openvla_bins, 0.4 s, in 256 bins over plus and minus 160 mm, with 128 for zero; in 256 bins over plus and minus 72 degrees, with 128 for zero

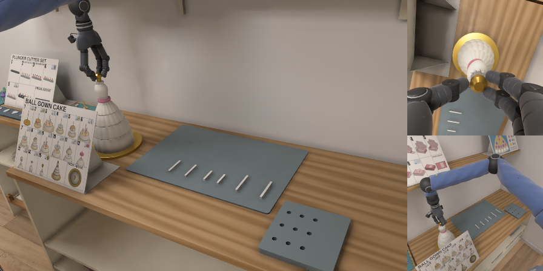R -423 -243 1453, 10 86 49, 37 -49 79, 24, tips 0 -22 174, 15 26 178, -15 24 177. Base. Camera 788, -10 -87 -49

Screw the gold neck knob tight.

128 128 128 128 128 128 70 128 122 130 128 131 129 128 136 129 128 128 128
